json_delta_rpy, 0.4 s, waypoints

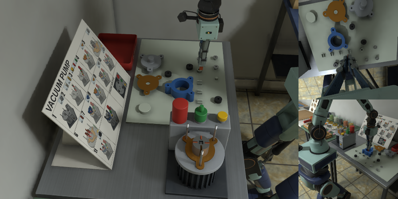R 355 -230 128, 0 -1 -100, -9 -100 0, 3. Base. Camera 602 641 873, -4 -68 -73, -100 9 -2

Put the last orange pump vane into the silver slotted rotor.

{"arm": {"position": {"x": 5.8, "y": 23.2, "z": 129.9}, "rotation": {"roll": 0.5, "pitch": 0.0, "yaw": 22.8}, "grip": 0.00}}
